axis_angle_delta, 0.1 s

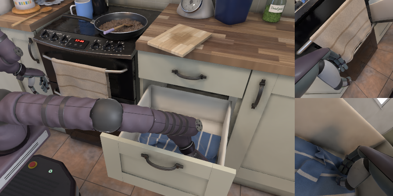R 311 -820 487, -2 -1 -100, -31 -95 1, 13, tips 15 16 139, 21 45 140, 4 42 141, -13 42 136, -27 45 121. L 416 24 645, 0 0 -100, -93 37 0, 25, tips 15 -22 140, 21 -61 141, 4 -62 141, -13 -62 136, -27 -65 120. Camera -300 -817 1391, 72 26 -64, 34 -94 0

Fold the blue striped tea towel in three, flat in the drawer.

right position: 0.0 0.0 0.1; rotation: -0.50 0.77 0.40 0.2; gripper: 0.5; thumb: 0.0 0.9 -0.1; index: 0.0 -0.1 -0.1; middle: 0.0 -0.2 -0.1; ring: 0.0 0.0 0.0; little: 0.0 0.0 0.0
left gripper: 2.5; thumb: 0.0 0.0 0.0; index: 0.0 0.0 0.0; middle: 0.0 0.0 0.0; little: 0.0 0.0 0.1
